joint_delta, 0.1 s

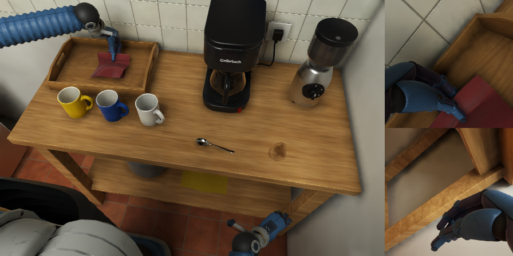R joints -35 12 22 111 -30 -37 55, 320 -635 615, 21 -37 -91, 70 -59 40, 15, tips 15 27 144, 23 56 142, 6 56 142, -11 57 138. L joints 73 31 -85 83 55 -67 54, 830 104 887, -19 1 -98, -98 7 19, 4, tips 15 -28 144, 24 -47 143, 6 -46 142, -10 -44 138. Torso joints 472. Camera 29 -385 1667, 53 11 -84, 17 -99 -2

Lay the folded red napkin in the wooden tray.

R500500500500500500500501t500500500i500500500m500500500 L499496501490503502494496t501484499i497509496m500504498r500503499
